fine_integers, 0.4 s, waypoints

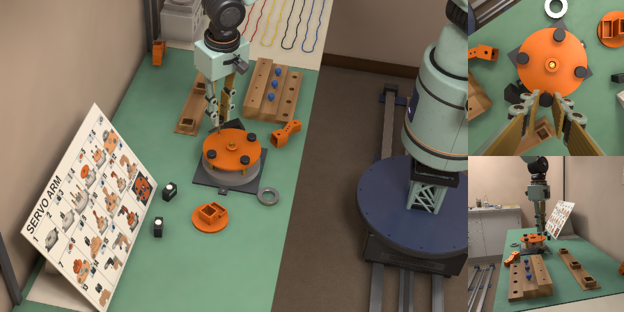R 699 452 148, 1 0 -100, 64 77 0, 24. Base. Camera 426 1780 1339, 12 -70 -71, -98 -20 4
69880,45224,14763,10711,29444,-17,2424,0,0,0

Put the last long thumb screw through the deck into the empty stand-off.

69913,45266,11208,10711,29434,97,1365,-3,0,0
